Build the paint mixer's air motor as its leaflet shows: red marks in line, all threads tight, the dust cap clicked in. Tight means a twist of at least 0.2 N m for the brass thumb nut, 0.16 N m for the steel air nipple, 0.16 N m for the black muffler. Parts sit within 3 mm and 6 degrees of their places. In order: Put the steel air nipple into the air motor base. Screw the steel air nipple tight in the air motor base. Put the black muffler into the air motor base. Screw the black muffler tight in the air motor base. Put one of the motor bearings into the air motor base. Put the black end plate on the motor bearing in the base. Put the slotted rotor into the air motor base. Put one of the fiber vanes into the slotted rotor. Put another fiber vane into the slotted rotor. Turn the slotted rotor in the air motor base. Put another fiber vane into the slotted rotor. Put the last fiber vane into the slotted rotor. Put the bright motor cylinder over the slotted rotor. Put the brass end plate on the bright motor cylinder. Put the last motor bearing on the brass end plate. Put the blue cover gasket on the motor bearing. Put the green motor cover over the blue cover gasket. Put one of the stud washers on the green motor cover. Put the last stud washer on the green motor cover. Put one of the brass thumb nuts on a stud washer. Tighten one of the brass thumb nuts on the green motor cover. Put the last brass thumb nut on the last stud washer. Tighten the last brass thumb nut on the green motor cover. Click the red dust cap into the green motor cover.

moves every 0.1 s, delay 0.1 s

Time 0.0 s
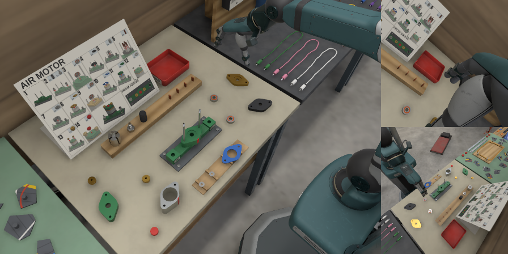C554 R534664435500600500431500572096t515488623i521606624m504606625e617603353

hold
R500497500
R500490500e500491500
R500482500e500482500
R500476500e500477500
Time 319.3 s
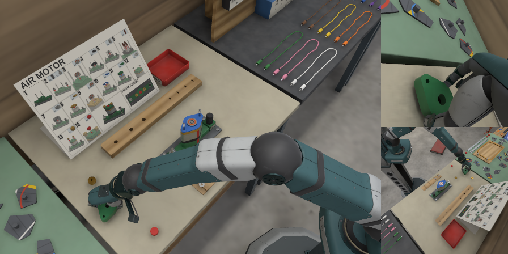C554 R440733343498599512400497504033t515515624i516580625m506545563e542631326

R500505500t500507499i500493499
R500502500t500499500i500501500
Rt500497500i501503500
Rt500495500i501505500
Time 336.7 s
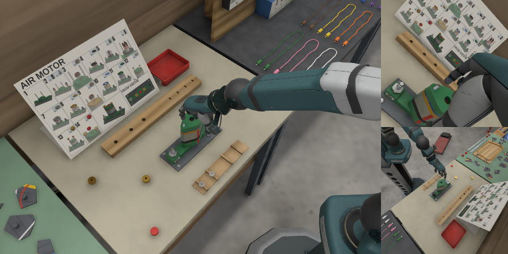C554 R507694388497600499422498563052t515500625i515591625m507543574e591595330

R506536464498497500500t500511486
R506543467498496500500t501510485i501489484
R505549468498496500500t501510490i501491490
R505550471498497500500t499504499i500496498
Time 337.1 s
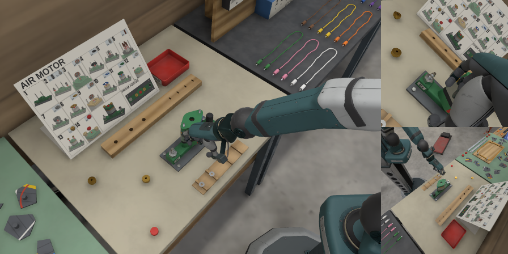C554 R509709374497600497419499559032t516514610i516579612m507543574e591595328

R505546473499497500500t500500498i500501498
R505538477499497500500t501508498i501492498
R504529483t500501498i500499498
R502522489499499500500t500500499i500501498
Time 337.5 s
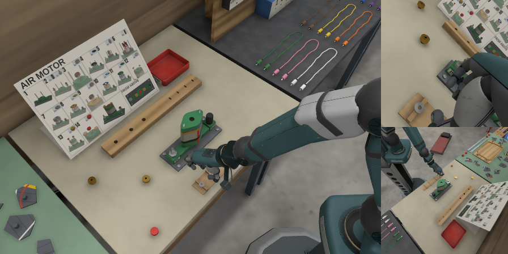C554 R512727364497600495417500555022t517521607i517573609m507543574e580600332

R501519494t500502499i500496499
R500516497
Ri501495500
R500502499t501504500i501497500
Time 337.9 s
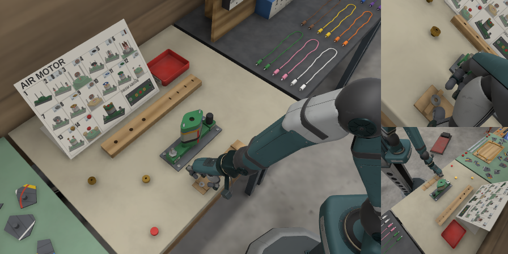C554 R512734362497600494416501555020t516522606i517570608m507543574e575602333

Rt501504499i501495498m500500499
Rt500500501i500499500m499500500
R500502500t500501499i500497499
R500507500t500500501i499502501m500500501
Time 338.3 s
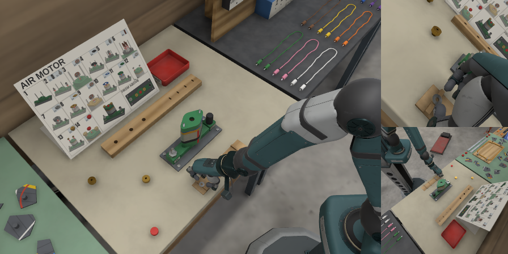C554 R512734362497600494416500555015t517525606i518567607m506543573e575603333

R500509499t500501500
R500507499
R500504499i500501500
hold
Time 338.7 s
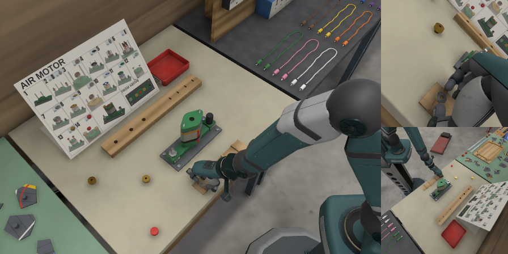C554 R512737362497600494416501555015t517525606i517568608m506543574e573604335

hold
Rt500503500i500496500
Rt501505500i501495500
hold
Ri501495500
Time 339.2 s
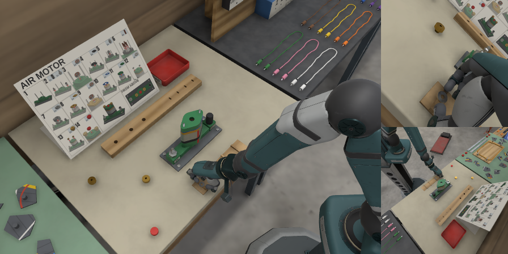C554 R512737362497600494416501555012t517528606i517566608m506543574e572604335

Ri500495500
Rt500501500i500495500
Rt499502500i500495500
Rt500503500i501495500
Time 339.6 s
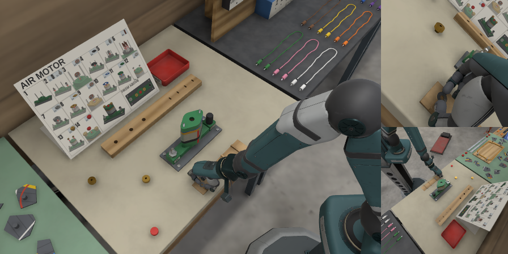C554 R512737362497600494416501555006t518531606i518560608m507543574e572604335

Ri500497500
Rt500501499i500498499m500500499
R500500500t500503497i500497497m500500497
R500497500
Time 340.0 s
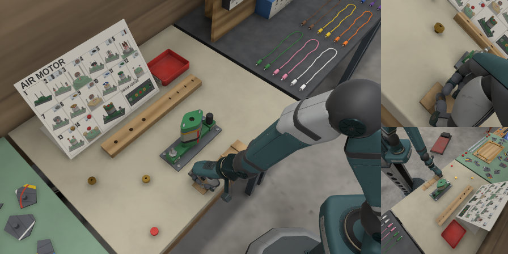C554 R512737362497600494416500555004t518531607i518558609m507543574e572604335

R500493500t500505498i501495498m500500497
R500491500t500504499m500500497
R499491500m500500497
R499494500m500500497
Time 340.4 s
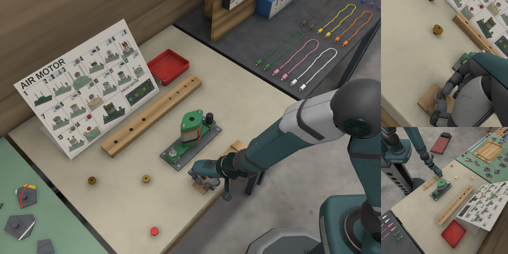C554 R512734362497600494416500555004t518532607i518559609m507543570e574603334

R500497500
Ri501495497m500500497
hold
R500499500
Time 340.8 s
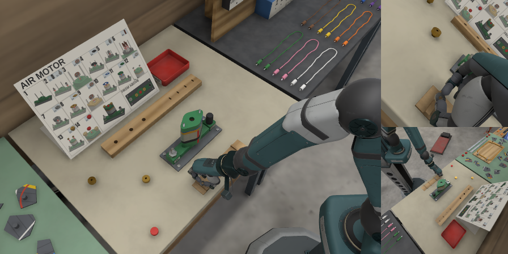C554 R512733362497600494416501555004t518532607i518558609m507543567e575602333

R498492502m500501498
R495481505500501500500
R492470514500503501500
R488463523499505500500
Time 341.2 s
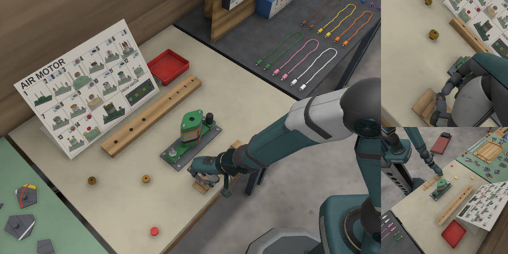C554 R511729363497600494416500555004t518532607i518558609m507544565e578601332

R487459530499506500500
R487458534499506500500
R488457536499506500500
R488458536499506499500
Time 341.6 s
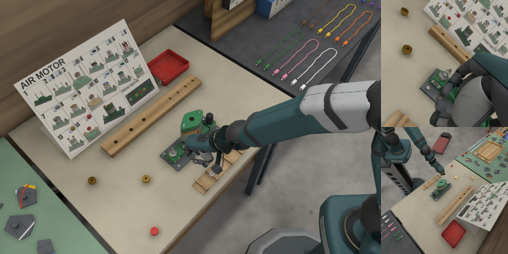C554 R506713373496600493421501561004t518532607i518558609m507544564e585597330

R488459536499506500500
R488461536499506500500
R488474533500505500500
R490491529500504500500
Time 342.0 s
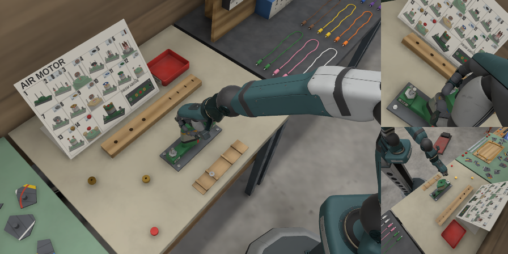C554 R501696388495600492427502568004t518532607i518558609m507544564e587597332

R493505519
R497510510
R500512504500501500500
R500512501
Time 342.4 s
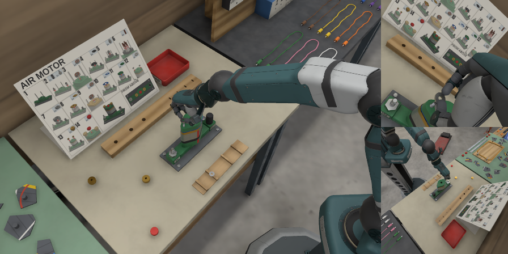C554 R497696396495600491429503570004t518532607i518558609m507544564e584599336

R500510500
hold
hold
hold
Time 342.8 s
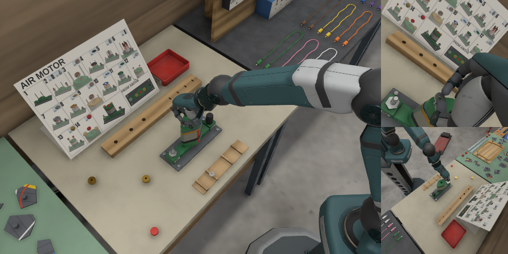C554 R497700396495599491430503571004t518532607i518558609m507544564e582600337

R500500501
R500501502
hold
hold
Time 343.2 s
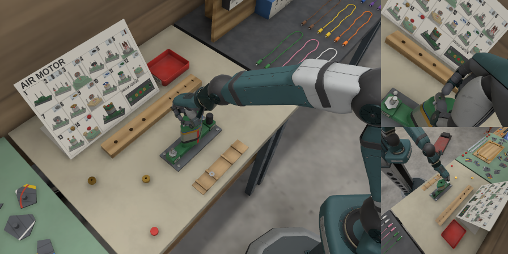C554 R498700397495600491430503571004t518532607i518558609m507544564e582600337

hold
R501501500
R501502501
R501503501
R500503501
hold
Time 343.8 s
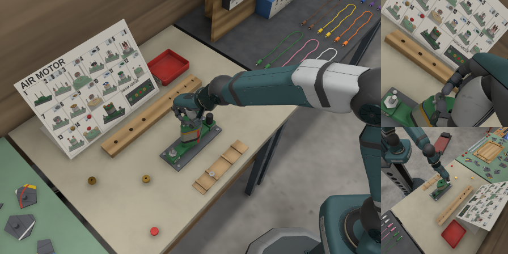C554 R498700397495600491430503571004t518532607i518558609m507544564e582601338

hold
hold
R500498500
R500496500
R500497499
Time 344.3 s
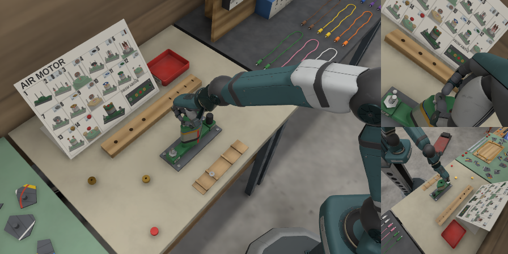C554 R498701397495600491430503571004t518532607i518558608m507544564e582601338

R500499498
hold
hold
hold
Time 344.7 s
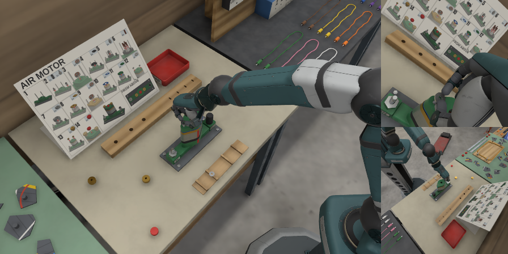C554 R498700397495600491430503571004t518532607i518558608m507544564e582600337

R500501500
R500502500
R500503500
R500502501
hold
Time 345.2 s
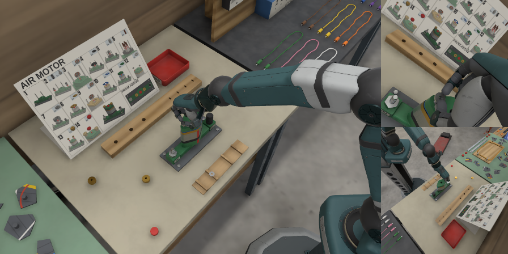C554 R498701397495600491430503571004t518532607i518558608m507544564e582601337

R500501500
hold
hold
R499503500
R499506500
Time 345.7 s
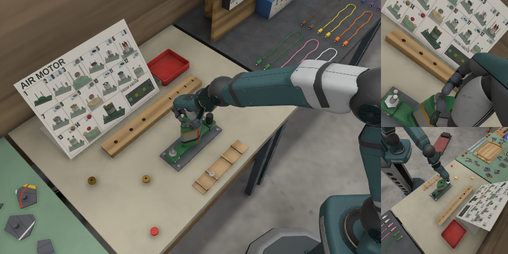C554 R498701397495600491430503571004t518532607i518558608m507544564e582601338

R499508500
R500507500t501503498i501497499
Rt500501499i500499499
Rt500499500i500501500
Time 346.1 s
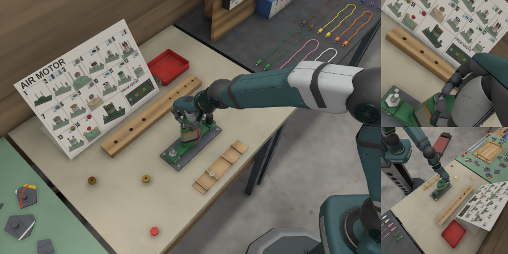C554 R498704397495600491430503571004t517532607i518558608m507544564e580602339

Rt500496501i499503500
R500500500t500494501i500505500
Rt500493500i499510499m500499504
Ri499508499m500499507
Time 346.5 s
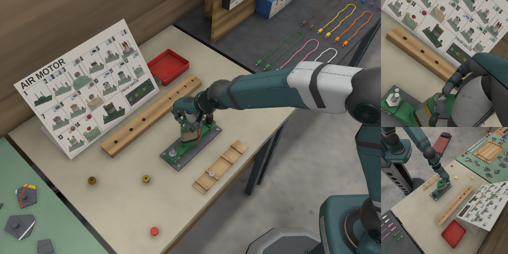C554 R498704397495600491430503571009t518529608i518561609m507544564e580602339

Rt499499499m500499507
Rm500500506
Rt500501499
hold
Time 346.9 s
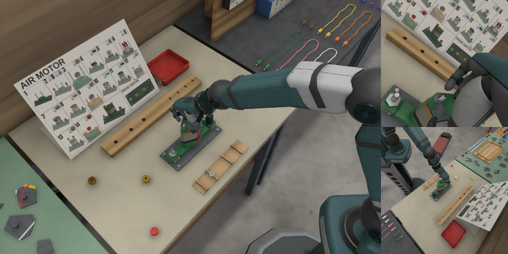C554 R498704397495600491430503571016t517525607i517569608m507543572e580602339

hold
R500489500i500499500m500500501
R500479500
R503478497
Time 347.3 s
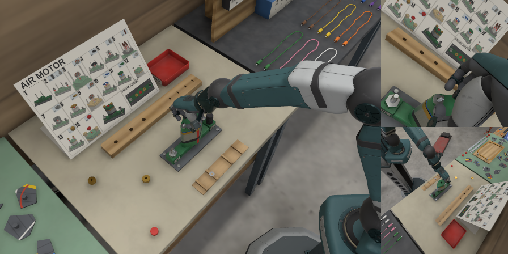C554 R497701397495600491430503571015t517525606i517569608m507543574e581601338

R507484493
R512487486501498500500
R516491481502497500500
R521507476502496499500
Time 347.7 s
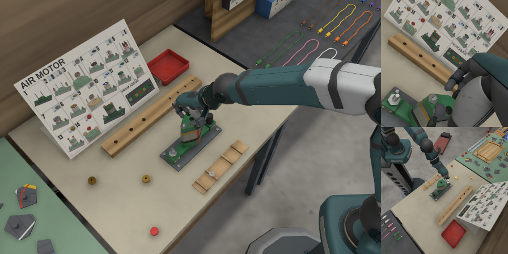C554 R502694392495600493428501569015t517525606i517568608m507543574e588597332

R523524474501496499500
R522537473501496499500
R520543474501496499500
R520545475501496499500
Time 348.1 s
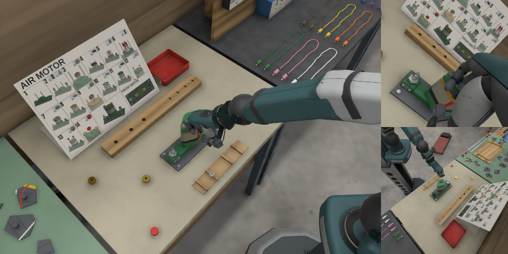C554 R510705383496600494425501566015t517525606i517568608m507543574e591595330

R520545477501496499500
R518542480501497500500
R514537484501497500500
R508528490
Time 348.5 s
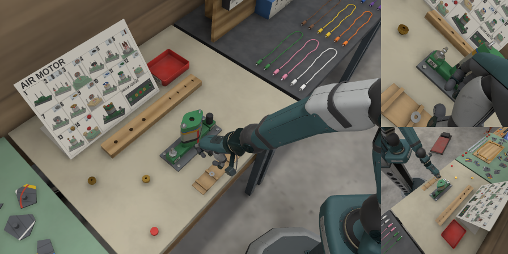C554 R518723374497600496422500562015t517525606i517568608m507543574e586597332

R505521494
R503518496500499500500
R502516498
R500510500
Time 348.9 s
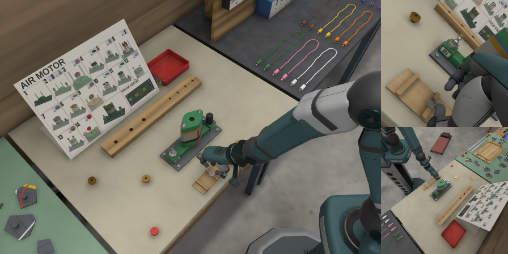C554 R520732371498600497420500561015t517525606i517568608m507543574e580601336

R500504500
hold
hold
R500505500
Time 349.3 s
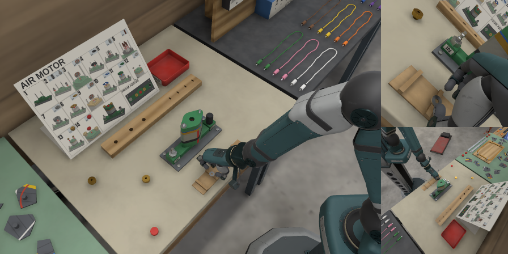C554 R520734371498600497420500561015t517525606i517568608m507543574e578602337

R501510500
R501509500
R501505499
hold
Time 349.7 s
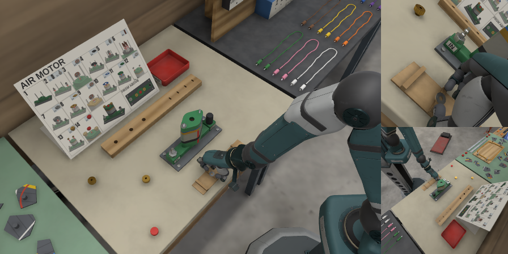C554 R520737371498600497420500561015t517525606i517568608m507543574e576603338

hold
hold
Rt500505500i500495500
hold
hold
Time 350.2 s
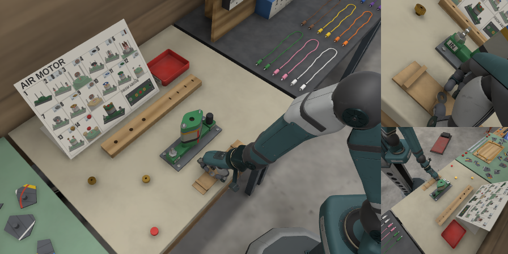C554 R520737371498600497420500561012t517527606i517566608m507543574e576604338

Ri500495500
Rt500501500i500495500
Rt500497500i501495500
Ri501495500
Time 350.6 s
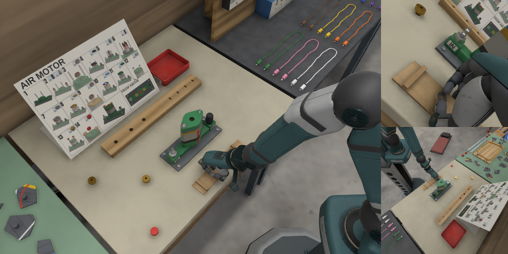C554 R520737371498600497420500561006t517531606i518560608m507543574e576604338

Ri501495500
Ri500495500
Rt500499500i500495500
Rt500502499i500499499
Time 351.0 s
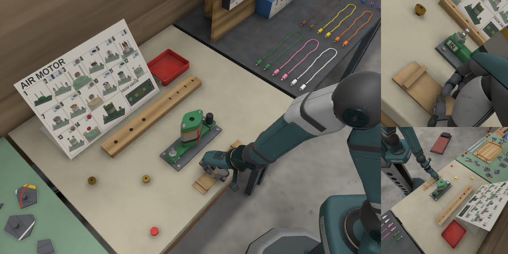C554 R520737371498600497420500561007t517527607i519555608m507543574e576604338

Rt500505499i500498498m500500498
R500498500t500505498m500500497
R500494500t500504499i501496498
R500492500m500500497
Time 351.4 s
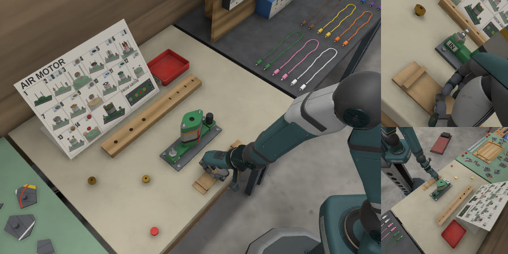C554 R520736371498600497420500561005t518530607i518556608m507543572e576603338

R501491500m500500497
R501492500
Rm500500497
hold
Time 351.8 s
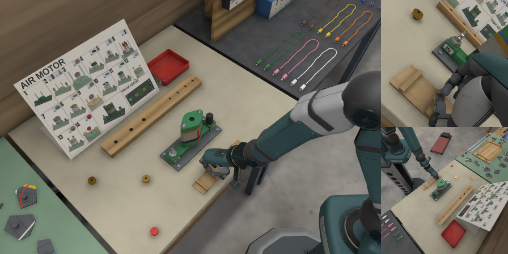C554 R521733371498600497420500561005t518530607i519557609m507543569e579601336

Rm500500497
hold
R499495501
R499485503m500501498
R497474509500502500500
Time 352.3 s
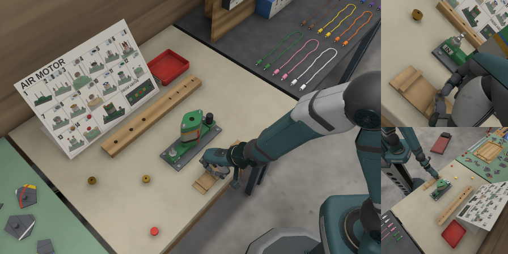C554 R520732371498600497420500561005t518530607i519557609m507543566e579601336

R495465517500503500500
R493460524499504500500
R492459528499505499500
R493459530499505499500
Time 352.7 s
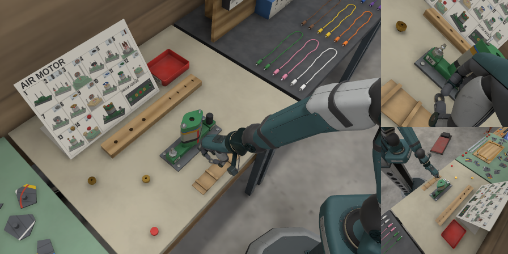C554 R518719377497600497423500563005t518530607i519557609m507544564e587597332

R494458532500505499500
R494460534500505500500
R493465535500505500500
R492473538500505500500
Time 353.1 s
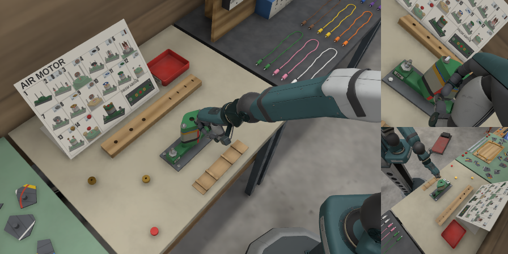C554 R516702390498600496427501569005t518530607i519556609m507544564e593595330

R490480542500506500500
R491489539499505500500
R493498531499504500500
R495505520500502500500
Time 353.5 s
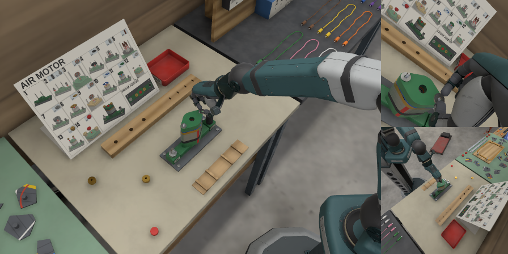C554 R512694405498600495433502574005t518530607i519556609m507544564e590597336

R498510511
R500512504
R500512501
R500509500
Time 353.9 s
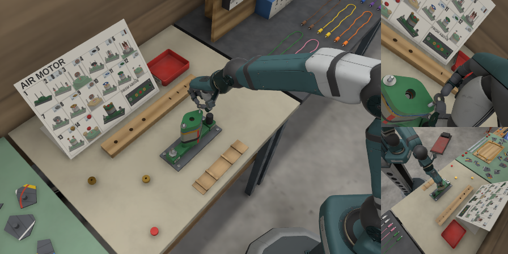C554 R510697411498600495434503575005t518530607i519556609m507544564e587600340

hold
R500501500
hold
hold
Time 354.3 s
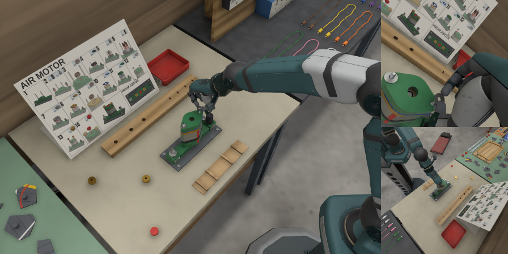C554 R510699411498600495434502575005t518530607i519556609m507544564e586600341

R500501500
R501502501
R501502501
R501502500
R501501500
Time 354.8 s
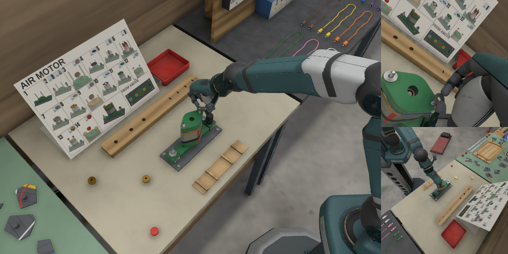C554 R510700411498600495434502575005t518530607i519556609m507544564e586600341

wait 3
R500500500
R500501500
R500503499
R500504499
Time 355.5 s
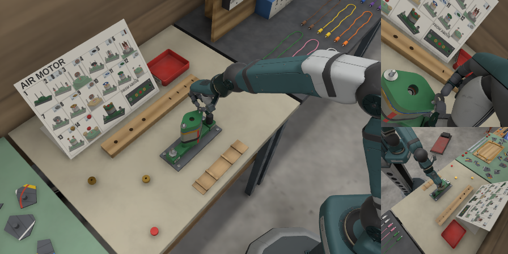C554 R510701411498600495434502575005t518530607i519556609m507544564e586600341

hold
Rt499502498
hold
hold
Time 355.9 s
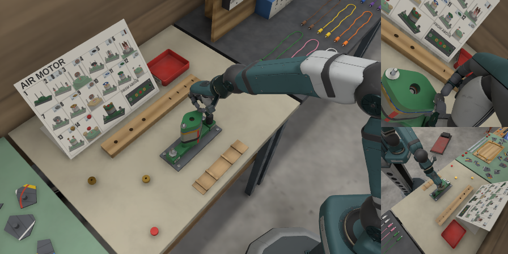C554 R510701411498600495434502575005t518530607i519557609m507544564e585601341

R500503500
R499505500
R499507501
R499507501i501496498
